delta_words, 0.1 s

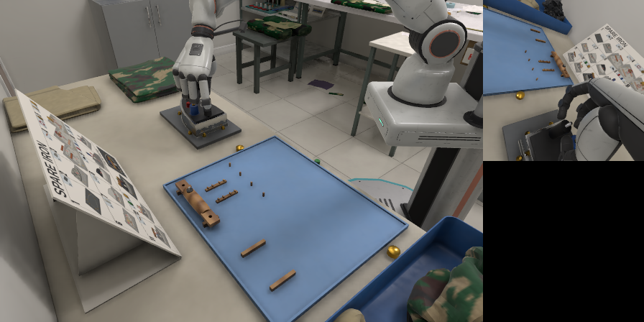R -117 453 857, 0 100 0, -25 -1 -97, 11, tips 12 43 154, 38 87 156, 9 63 99, -14 59 88, -30 57 79. Base. Camera 551, -1 61 79, 100 2 0

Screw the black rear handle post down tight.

R right 0 tipaway 0 close 9t498507499i501494499m500500500r500500500l500500500 B500500500
